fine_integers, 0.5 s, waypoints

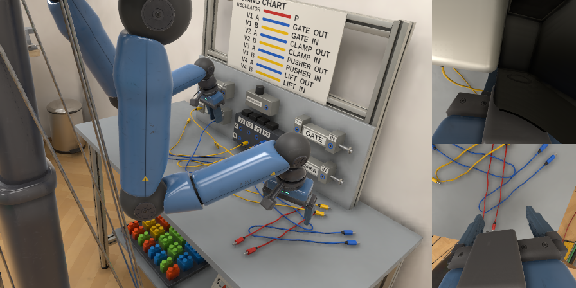R 402 -319 130, 32 12 -94, 35 -94 0, 94. L 636 246 105, 34 0 -94, 0 -100 0, 25. Base. Camera -240 -741 702, 59 65 -48, 77 -64 8
40153,-31895,12958,-29862,-5340,-5255,9400,63616,24616,10506,30918,16,5488,2451,0,0,0

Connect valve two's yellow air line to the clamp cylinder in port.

40159,-31886,12975,-29862,-5340,-5253,9400,58123,24805,17882,30958,0,5571,3451,22,1,1
